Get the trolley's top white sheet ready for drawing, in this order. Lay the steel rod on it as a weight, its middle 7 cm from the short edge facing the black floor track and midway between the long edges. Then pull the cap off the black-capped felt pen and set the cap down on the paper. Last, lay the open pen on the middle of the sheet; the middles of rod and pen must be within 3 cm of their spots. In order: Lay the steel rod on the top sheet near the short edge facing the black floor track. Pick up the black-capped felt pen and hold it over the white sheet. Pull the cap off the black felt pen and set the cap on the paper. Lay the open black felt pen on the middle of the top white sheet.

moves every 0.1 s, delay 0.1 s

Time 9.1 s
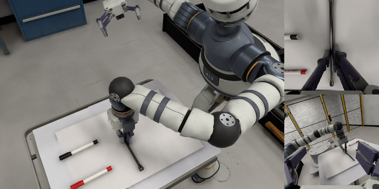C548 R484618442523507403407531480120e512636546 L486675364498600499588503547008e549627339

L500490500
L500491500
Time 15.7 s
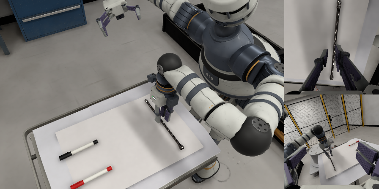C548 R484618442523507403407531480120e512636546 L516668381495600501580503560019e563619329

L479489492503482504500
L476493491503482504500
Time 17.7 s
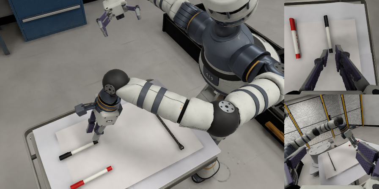C548 R484618442523507403407531481120e512636546 L462666361463593496459487590019e547622343

L493509497501492502500
L497505498
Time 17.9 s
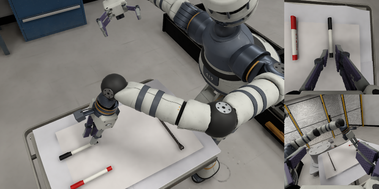C548 R484618442523507403407531481120e512636546 L460669360461592495452485586019e546623343

L499502499500499501500
hold
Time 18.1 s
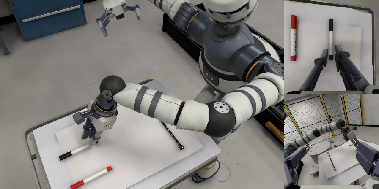C548 R484618442523507403407531480120e512636546 L459670360461592494450485585019e546624343

hold
hold
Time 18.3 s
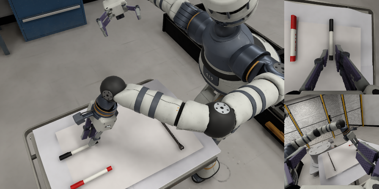C548 R484618442523507403407531480120e512636546 L459670360460592494450484585019e546624343

L500503500
L500505500
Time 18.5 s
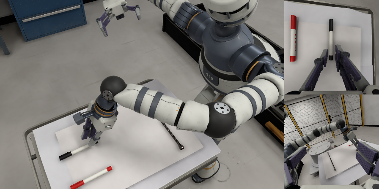C548 R484618442523507403407531480120e512636546 L459670360460592494451484585019e546624343

L499505501
L499504501
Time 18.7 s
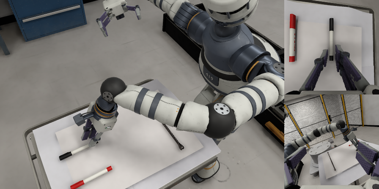C548 R484618442523507403407531480120e512636546 L459671360460592494451484585019e546624343

L499505500
L499505500
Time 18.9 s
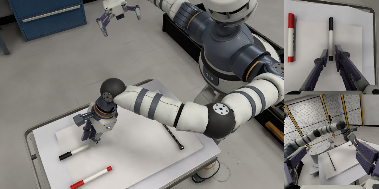C548 R484618442523507403407531480120e512636546 L459672360460592494451484585019e546625343

L499505500
L500505500
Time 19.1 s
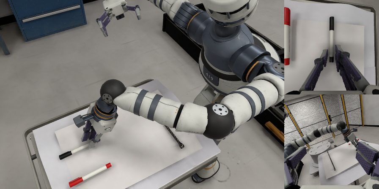C548 R484618442523507403407531480120e512636546 L459673360460592494451484585019e546625343

L500505500
L500505500
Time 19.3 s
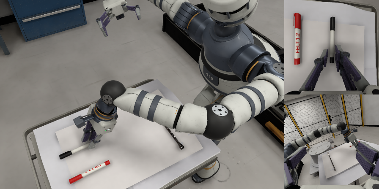C548 R484618442523507403407531480120e512636546 L459674360460592494451484585019e546626343

hold
L500502500
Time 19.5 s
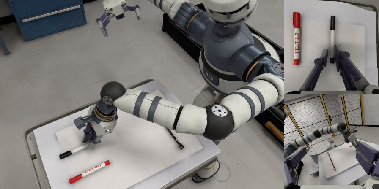C548 R484618442523507403407531480120e512636546 L459675360460592494451484585019e546626343

hold
L500502500
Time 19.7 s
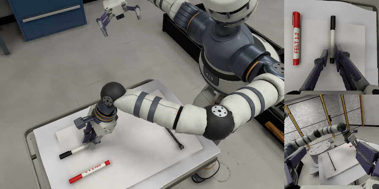C548 R484618442523507403407531480120e512636546 L459675360460592494451484585019e546626343

hold
L501501500
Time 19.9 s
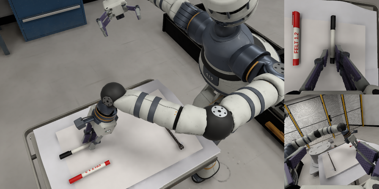C548 R484618442523507403407531480120e512636546 L459676360460592494451484585019e546627343

L501501500
L500501500
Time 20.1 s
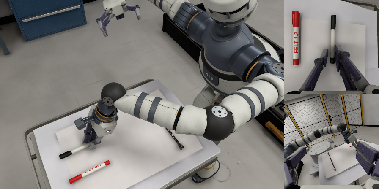C548 R484618442523507403407531480120e512636546 L459676360460592494451484585019e546627343

hold
L500500500
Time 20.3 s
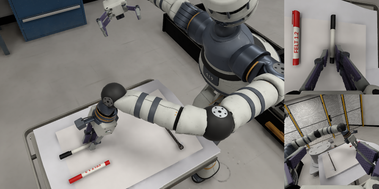C548 R484618442523507403407531480120e512636546 L459676360460592494451484585019e546627343

hold
hold
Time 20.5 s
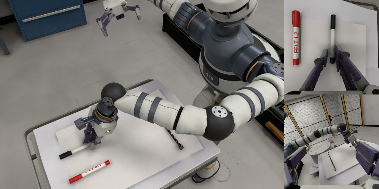C548 R484618442523507403407531480120e512636546 L459676360460592494451484585019e546627343

hold
hold
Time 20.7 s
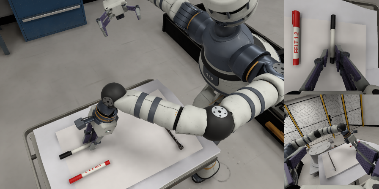C548 R484618442523507403407531480120e512636546 L459676360460592494451484585019e546627343

hold
hold
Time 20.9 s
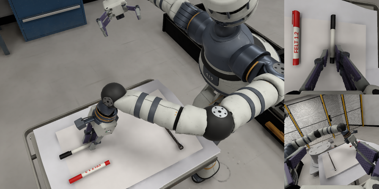C548 R484618442523507403407531480120e512636546 L459676360460592494451484585019e546627343

hold
hold
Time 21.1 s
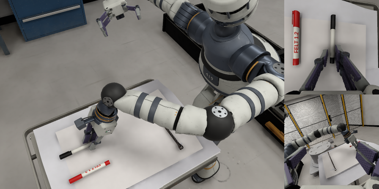C548 R484618442523507403407531480120e512636546 L459676360460592494451484585019e546627343

hold
hold
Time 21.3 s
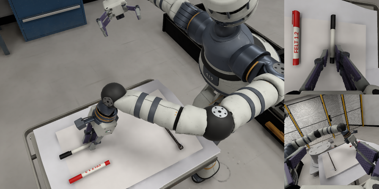C548 R484618442523507403407531480120e512636546 L459676360460592494451484585019e546627343

hold
hold
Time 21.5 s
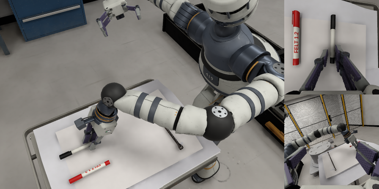C548 R484618442523507403407531480120e512636546 L459676360460592494451484585019e546627343

hold
hold
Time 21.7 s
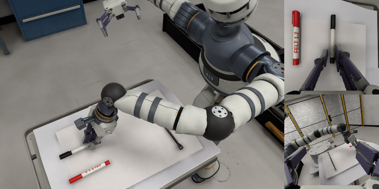C548 R484618442523507403407531480120e512636546 L459676360460592494451484585019e546627343

hold
hold
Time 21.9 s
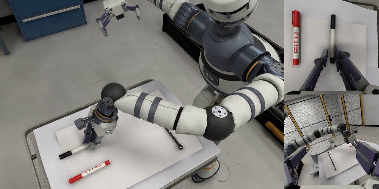C548 R484618442523507403407531480120e512636546 L459676360460592494451484585019e546627343

hold
hold
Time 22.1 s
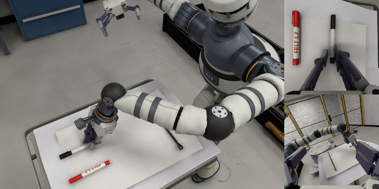C548 R484618442523507403407531480120e512636546 L459676360460592494451484585019e546627343

hold
hold
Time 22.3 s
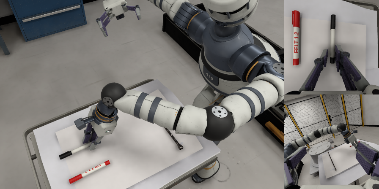C548 R484618442523507403407531480120e512636546 L459676360460592494451484585019e546627343

hold
hold
